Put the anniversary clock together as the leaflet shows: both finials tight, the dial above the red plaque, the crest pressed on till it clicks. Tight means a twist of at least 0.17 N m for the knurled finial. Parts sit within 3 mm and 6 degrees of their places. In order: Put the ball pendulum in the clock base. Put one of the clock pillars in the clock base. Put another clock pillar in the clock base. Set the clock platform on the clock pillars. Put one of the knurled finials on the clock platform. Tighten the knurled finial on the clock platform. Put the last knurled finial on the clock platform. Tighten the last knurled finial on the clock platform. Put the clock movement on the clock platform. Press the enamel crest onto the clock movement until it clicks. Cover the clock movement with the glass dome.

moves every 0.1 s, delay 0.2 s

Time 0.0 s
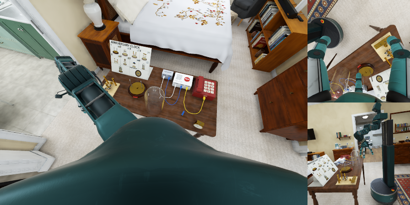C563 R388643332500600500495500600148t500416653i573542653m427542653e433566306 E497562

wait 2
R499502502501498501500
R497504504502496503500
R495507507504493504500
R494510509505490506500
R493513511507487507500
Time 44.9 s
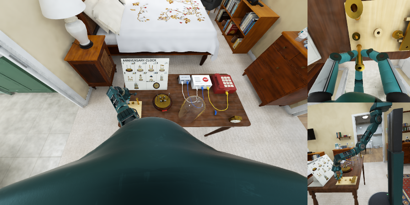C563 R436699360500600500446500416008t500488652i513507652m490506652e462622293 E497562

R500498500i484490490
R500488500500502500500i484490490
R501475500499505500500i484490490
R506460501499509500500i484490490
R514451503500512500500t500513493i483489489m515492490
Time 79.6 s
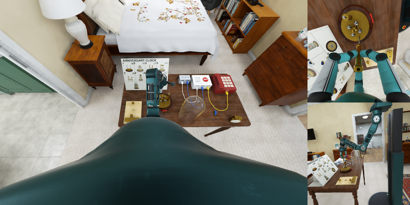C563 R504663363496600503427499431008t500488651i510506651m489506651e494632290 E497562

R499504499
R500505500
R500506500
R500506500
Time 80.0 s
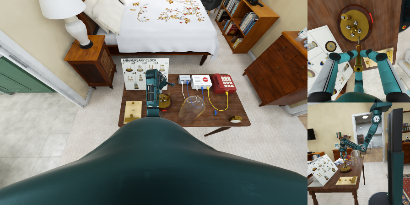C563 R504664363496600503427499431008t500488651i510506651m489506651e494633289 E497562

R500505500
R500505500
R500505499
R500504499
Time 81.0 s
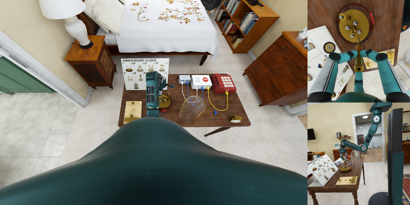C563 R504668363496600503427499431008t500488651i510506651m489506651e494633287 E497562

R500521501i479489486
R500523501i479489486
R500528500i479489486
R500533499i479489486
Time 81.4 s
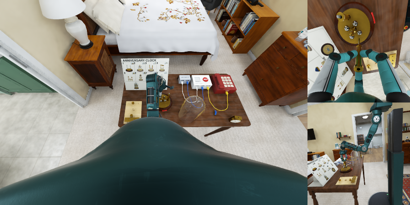C563 R504674363496600502427499431008t500488651i510506651m489506651e494634286 E497562

R499535499i479489486
R498534500i479490486m523486483
R498525501i479490486
R499515501i479490486
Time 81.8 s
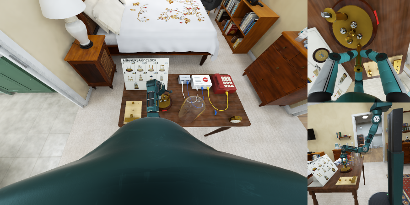C563 R503687363496600502427499431008t500488651i510506651m489506651e494635284 E497562

R500506500i478490486
R500503500i478490486
Ri478490486
Ri478490486
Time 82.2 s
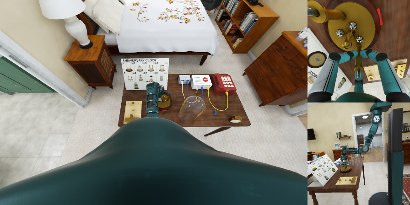C563 R503693363496600502427499431008t500488651i510506651m489506651e493635284 E497562

Rt499515492i478490486m523486483
Ri478490486m523486483
Rt500513493i481491488m520488486
Rt500506497i492496496m509495495
R500498499t500499500i501500500m499500500
R501488499t500499500
R501476499t500498500i501501500m499501500
R500461501t500498499i501501499m499501499
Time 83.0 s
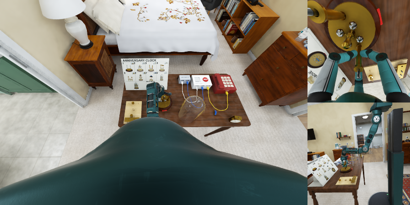C563 R503693363496600503427499431010t500487652i511507652m488507652e494635284 E497562

R499450501t500496500i504502500m497502500
R491450495t500489500i510506500m490506500
R482459487499502500500t500483501i517510501m484509500
R469480476499503499500t500481501i518510501m483510501
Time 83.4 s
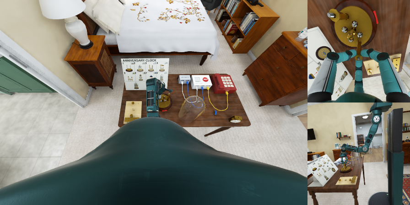C563 R503679363496600503427499432016t500483651i514508651m485508652e494635285 E497562

R459501469499504499500t500482501i517510501m484510501
R454515464498505499500t500483500i515509500m485509500
R455518465498505499500t500482500i515509500m484509500
R457519465499505500500t500482500i516509500m484509500
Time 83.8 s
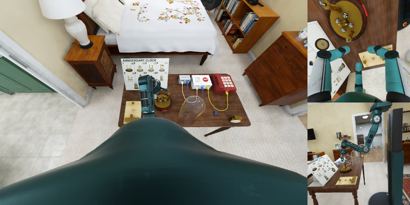C563 R492669355497600503425500434057t500463653i532518653m468518653e489636281 E497562

R458520466499504500500t500482500i517510500m483510500
R459522466499504500500t500486500i514508500m487508500
R459524466499505500500
R459525466498505500500
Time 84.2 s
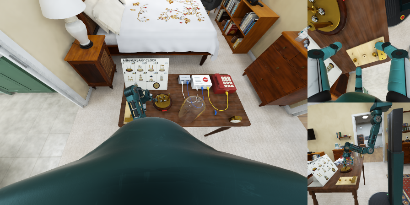C563 R474677341498600502420500440101t500441653i550529653m449529653e485640270 E497562

R459524467498505499500
R462523471499504500500
R468522476499503500500
R480518485499502500500
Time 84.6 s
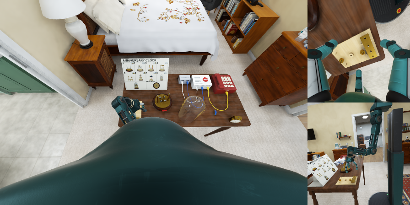C563 R457687327500600501416500445119t500432653i559534653m442534653e481641265 E497562

R490514493499502500500
R497509499
R499505500
hold
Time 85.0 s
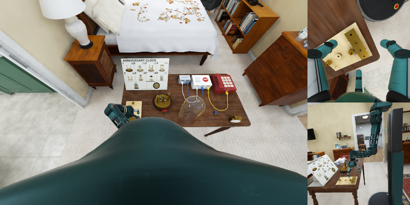C563 R448695320501600500414501449119t500432653i559534653m441534653e479641263 E497562

hold
hold
R501511501
R502521501
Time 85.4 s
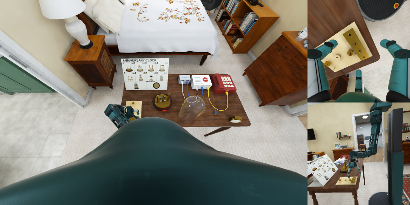C563 R448696320500600500414500449119t500432653i559534653m441534653e478640263 E497562

R501528500
R500527500
R499521500
R498513500
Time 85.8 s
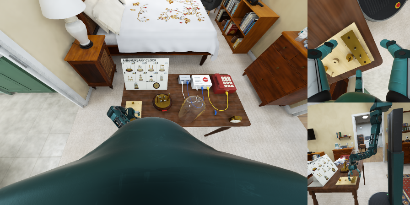C563 R448705320501600500414500449119t500432653i559534653m441534653e478640263 E497562

R498507500
hold
R500501500
hold
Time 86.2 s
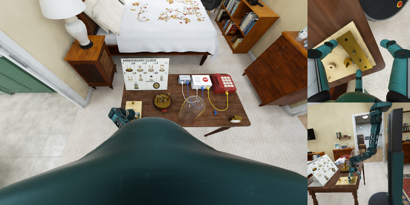C563 R448710320500600500414500449119t500432653i559534653m441534653e477640264 E497562

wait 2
Rt500506500i496498500m504498500
R500501500t500512500i491495500m509495500
Rt500512500i491495500m510494500
Ri491495500m510494500
Rt500492500i490494500m510494500
Ri490494500m510494500
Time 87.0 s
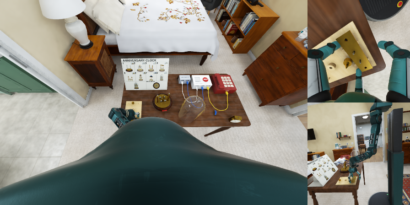C563 R447710320500600500414500449102t500442653i552530653m448530653e477640264 E497562

Ri490494500m499501500
Ri490494500
Ri489494500
Ri489494500
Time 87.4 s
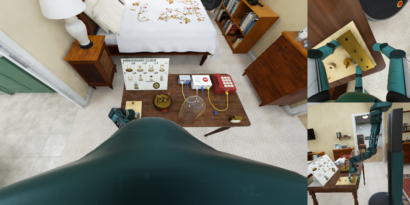C563 R447710320500600500414500449091t500435653i541524653m457525653e477640264 E497562

Ri489494500
Ri489493500
Ri489493500
Rt500507500i498499499m502499500
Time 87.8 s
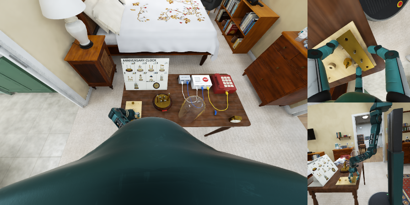C563 R447710320500600500414500449086t500434653i529517653m452527653e477640264 E497562

Rt500512500i495497497m508495500
Rt500515500i492495495m513492499
Rt500513499i490494495m514492498
Rt500512499i488493495m514492498
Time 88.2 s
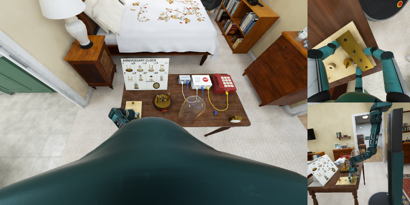C563 R447710320500600500414500449076t500440653i522512652m454527653e477640264 E497562

Rm512493498
hold
hold
R501497500
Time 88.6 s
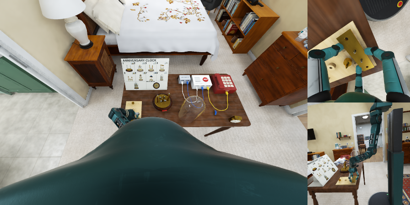C563 R447710320500600500414500449065t500450652i522513652m460523652e477640264 E497562

R501494501
R501489501
R500486500
R500484500
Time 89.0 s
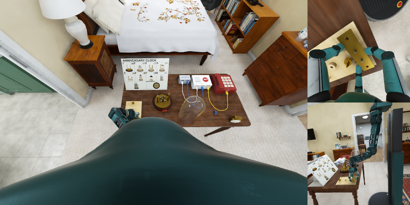C563 R448709320500600500414500449064t500451652i523513653m461523652e478640264 E497562

R500486500
R500491500500500501500i486492494
hold
R500499500
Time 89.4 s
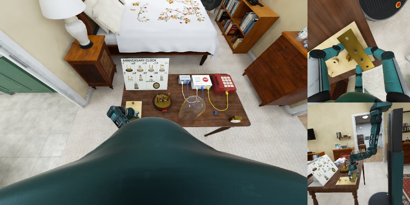C563 R448703320500600500414500449064t500451652i523513653m461522652e478640264 E497562

hold
R501498501t500507499i483490492m512493497
R508492504t500515498i476486487m521488494
R518484508500499500500t500517497i473485485m523487493
R529475514500498500500m522487493
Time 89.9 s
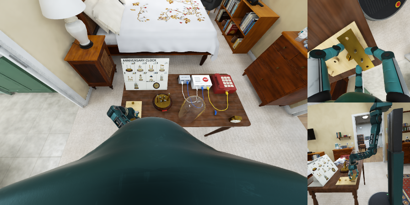C563 R448702320499600500414499449063t500451652i523513653m462522652e479640263 E497562

R536470519500498499500i472484484
R541468521500498499500
R543471520500497500500
R543473522500497500500
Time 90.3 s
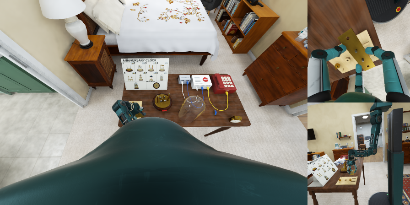C563 R460692327500600500415500447057t500456652i524514653m467519651e482641263 E497562

R542473525501497499500
R540474528501497499500
R540476528500497499500
R540479530500497500500
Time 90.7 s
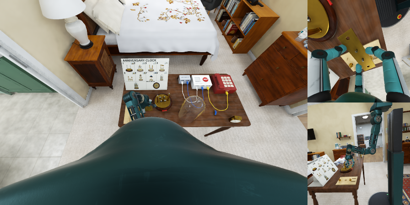C563 R478681336500600500418500443056t500457652i524514653m467519651e486641266 E497562

R540481531
R541484532501498499500
R541485533501497499500
R542488534
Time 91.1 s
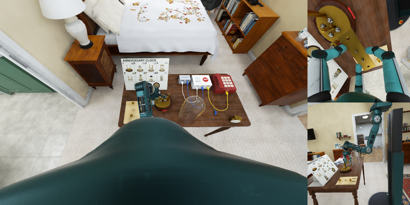C563 R494673348499600499420499440056t500457652i524514653m467519651e489639275 E497562

R542491534500497500500
R537494531
R530496527501498499500
R519498519
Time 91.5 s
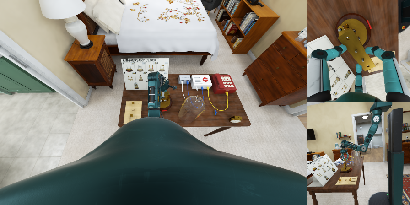C563 R511669362499600499423499437056t500457652i524514653m467519651e495633287 E497562

R510499511501499500500
R504499505
R502499502
hold
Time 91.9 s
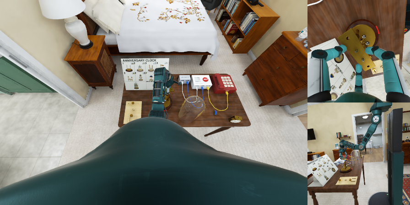C563 R519669369499600500424499436056t500457652i524514653m467519651e499629294 E497562

hold
hold
R494505498500501499500
R489510495500502499500
R488515493500502499500
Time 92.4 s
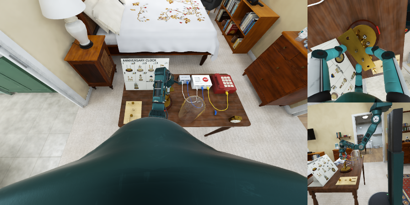C563 R519669370500600500423500436056t500457652i525514653m467519651e499629295 E497562

R491514493500502499500
R494512495
R498507498
R500504499
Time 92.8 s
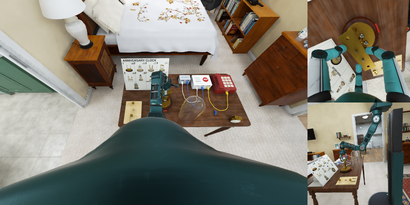C563 R515675367501600500422501438056t500457652i525514653m467519651e497631292 E497562

R501502499
hold
hold
hold
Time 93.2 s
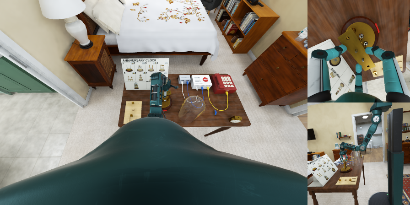C563 R515677367501600500422501438056t500457652i525514653m467519651e496631291 E497562

hold
R499500499
R499502498
R500504499
R500504500
R500504500
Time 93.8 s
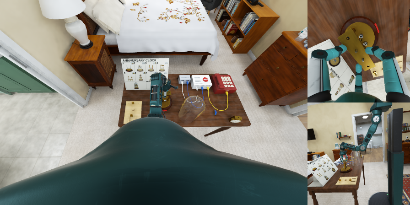C563 R514677366501600500422501438056t500457652i525514653m467519651e496631291 E497562

R499504500
R500505500
R500504500
R500504499
